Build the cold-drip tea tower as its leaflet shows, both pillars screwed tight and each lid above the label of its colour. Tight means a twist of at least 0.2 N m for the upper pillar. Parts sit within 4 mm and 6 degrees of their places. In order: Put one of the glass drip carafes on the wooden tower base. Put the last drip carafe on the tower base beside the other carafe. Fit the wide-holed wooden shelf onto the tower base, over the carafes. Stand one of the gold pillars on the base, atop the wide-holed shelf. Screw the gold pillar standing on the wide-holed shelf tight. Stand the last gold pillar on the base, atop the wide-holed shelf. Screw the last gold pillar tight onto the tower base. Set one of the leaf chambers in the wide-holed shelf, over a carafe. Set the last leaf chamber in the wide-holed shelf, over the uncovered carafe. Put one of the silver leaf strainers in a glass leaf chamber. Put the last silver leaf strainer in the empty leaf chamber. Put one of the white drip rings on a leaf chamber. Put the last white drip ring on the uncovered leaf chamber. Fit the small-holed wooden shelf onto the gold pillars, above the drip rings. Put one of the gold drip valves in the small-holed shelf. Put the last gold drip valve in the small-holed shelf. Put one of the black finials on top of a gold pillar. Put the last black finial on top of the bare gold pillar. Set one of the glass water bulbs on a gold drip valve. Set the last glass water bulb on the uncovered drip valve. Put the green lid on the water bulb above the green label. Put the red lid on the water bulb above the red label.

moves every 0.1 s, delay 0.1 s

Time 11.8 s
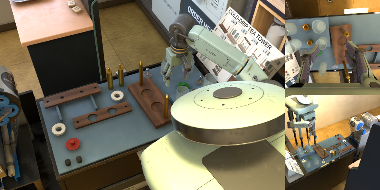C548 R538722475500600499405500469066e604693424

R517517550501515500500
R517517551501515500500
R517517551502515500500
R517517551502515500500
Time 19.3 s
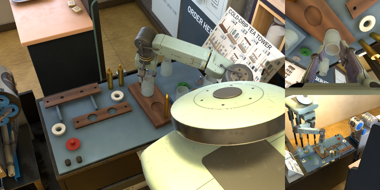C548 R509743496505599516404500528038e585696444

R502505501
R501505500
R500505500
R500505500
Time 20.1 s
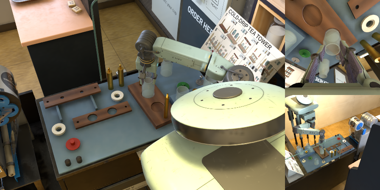C548 R510747496505598517404500528038e586698444

hold
R500500500
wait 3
R500500500500500500526
hold
hold
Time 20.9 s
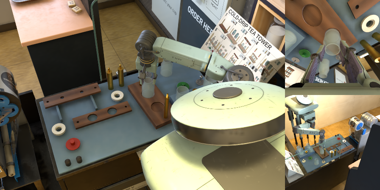C548 R510747496505598517404500528042e586698444

hold
hold
hold
R500498500
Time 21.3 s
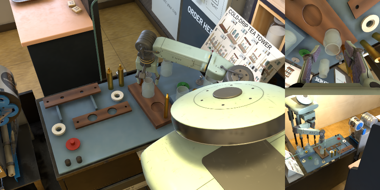C548 R510747496505598517404500528064e586698444

R500493500
R501487500
R505483500
R512482501
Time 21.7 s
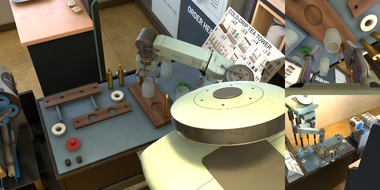C548 R510743496505598517404500528064e586697444

R527486504
R539492507
R549495508498502500500
R550496511497504500500
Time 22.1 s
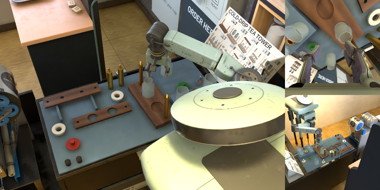C548 R522738498505598517404500529064e592696439

R547497519496506501500
R536498527495507502500
R520500537495508502500
R505502545495508501500
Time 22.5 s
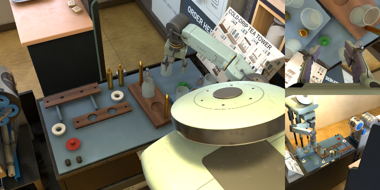C548 R540737506503599510407499537064e598698435

R491503549495509501500
R483506550495509502500
R481510547496508502500
R483515540498506501500
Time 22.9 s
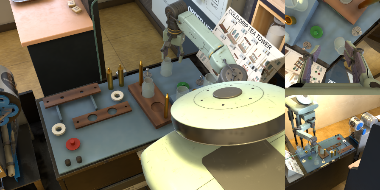C548 R537738526501600501412500548064e582700448

R489517525500503500500
R494515513501501500500
R498509505
R498503501
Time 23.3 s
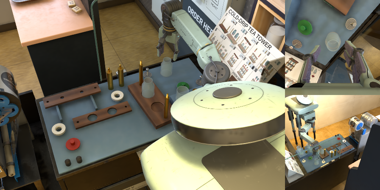C548 R534745536500600499415500552064e570704456

hold
hold
R500503500500501500500
R500507500
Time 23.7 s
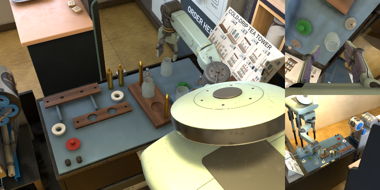C548 R533745536500600500414500552064e570704456

R500511500
R500512500
R500512500
R500510500
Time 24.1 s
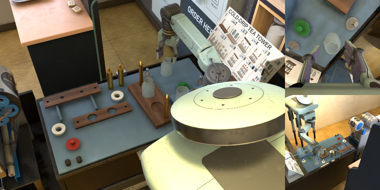C548 R533749536500600500415500552064e571706456

R500507500
hold
hold
hold
R500500500500500500467
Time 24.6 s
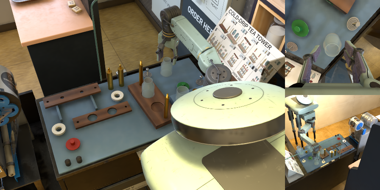C548 R533752536500600500415500553064e572708456

hold
hold
hold
hold
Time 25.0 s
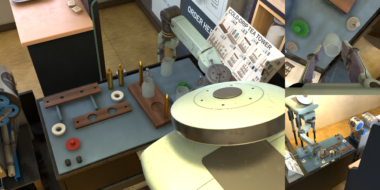C548 R533752536500600500415500553047e572708456

hold
hold
hold
hold
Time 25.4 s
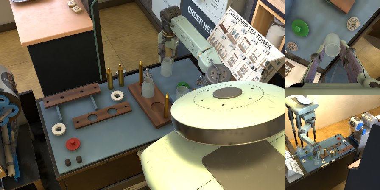C548 R533752536500600500415500553039e572708456

R500500501500500500490
R500495500
R500487499
R499474494
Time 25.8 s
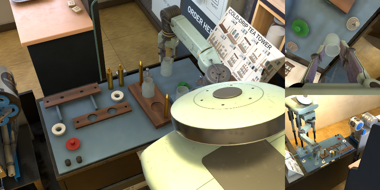C548 R533751536500600500415500552039e572707456

R497461486
R495454476
R494453467
R492458460
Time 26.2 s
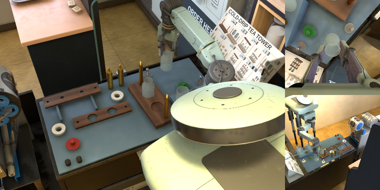C548 R531735529500600501415500552038e573700453

R491462456
R490470453
R490479448
R489491445
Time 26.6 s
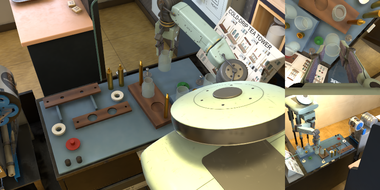C548 R528720510500600501415500552038e580692446

R489505445
R489518448
R490528450
R491535457e521510487
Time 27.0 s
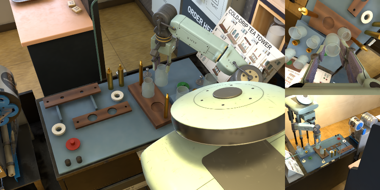C548 R523724488501600501415500552038e590690437

R493543465
R495540477
R498533489
R499519497
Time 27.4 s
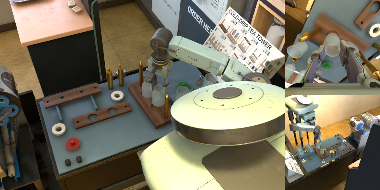C548 R520740476500600500415500552038e597695433

hold
hold
hold
hold
R500500500
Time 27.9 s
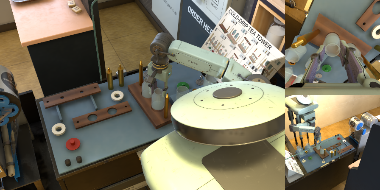C548 R520743476500600500415500553038e598698434

R501502500501500500500
R501505500
R501505501
R500505501
R500505500
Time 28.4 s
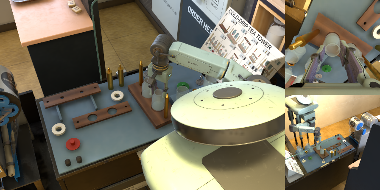C548 R520745476500600501415500553038e599698434

R500505499
R500504500
R500504500
R500503500
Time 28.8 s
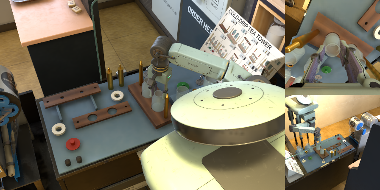C548 R520747476500600501415500553038e599699434

hold
R500500500
hold
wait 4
R500500500500500500540
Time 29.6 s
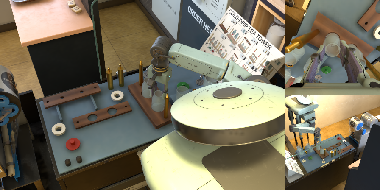C548 R520747476500600501415500553038e599699434

R500500500500500500540
R500500500500500500540
R500500500500500500539
hold
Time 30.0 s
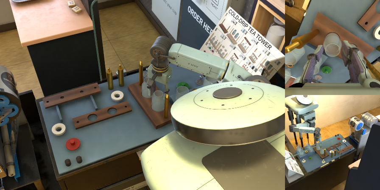C548 R520747476500600501415500553055e599699434

hold
hold
hold
hold
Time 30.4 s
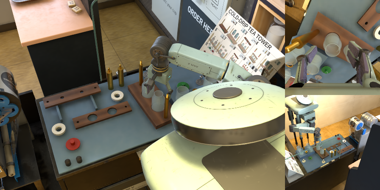C548 R520747476500600501415500553082e599699434

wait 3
R500497500
R500490500
R498485500
R492483499
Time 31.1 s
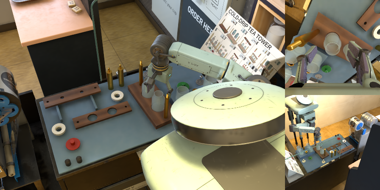C548 R520744476500600501415500553082e599699434

R482488498500503500500
R468498497500508500500
R457510496500513500500
R451517496500517500500e467503528
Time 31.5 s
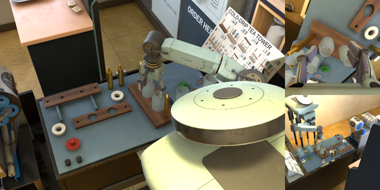C548 R511741475500600501419500559082e594695437

R448521495500519500500e463509531
R449523495500519501500
R448523495500519501500e459506525
R449523495500519501500e459515525
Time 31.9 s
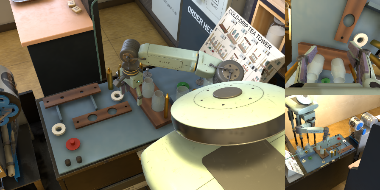C548 R490750473501600500437500578082e578696449

R450524496500518501500e458516523
R452527496500516501500
R461525497500513501500
R476522497501507501500
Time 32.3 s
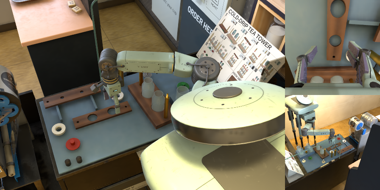C548 R470760472501600499458501591082e560700458

R490517499
R498508500
R500502500500500501500
hold
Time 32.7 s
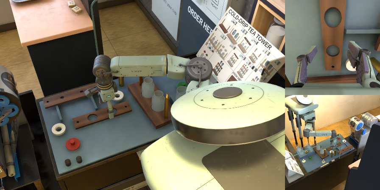C548 R465766471500600500462500593082e555703460

R500500500
R500502501
R501506502
R501511502500499500500
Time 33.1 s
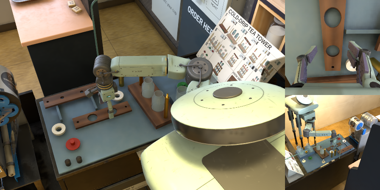C548 R465766471500600500462500593082e555703460

R501514501
R500512500
R500507500
R500502500
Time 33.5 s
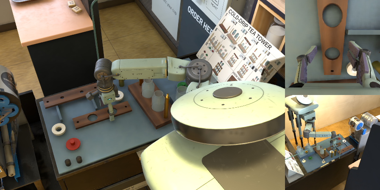C548 R466771472500600500461500592082e555706461

hold
hold
R500500500500500500467
hold
hold
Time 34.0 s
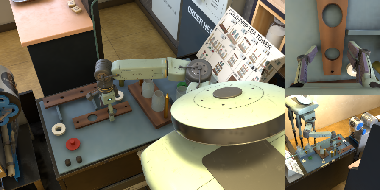C548 R466771472500600500461500592079e555706461

hold
hold
hold
hold
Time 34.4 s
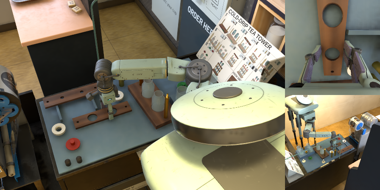C548 R466771472500600500461500592058e555706461

hold
R500497500
R500489500
R501480500500499500500
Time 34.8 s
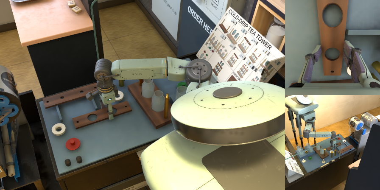C548 R466771472500600500461500592057e555706461

R502471501500498500500
R504464502500493500500
R509456505500484500500
R515453507500474500500
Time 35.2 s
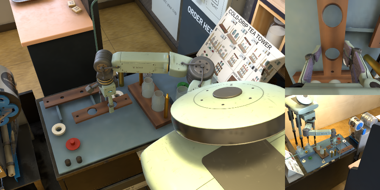C548 R467758472500600500455500589057e556701459

R521452510500467500500
R525456512500465499500
R528458513500464499500
R529461513500464499500
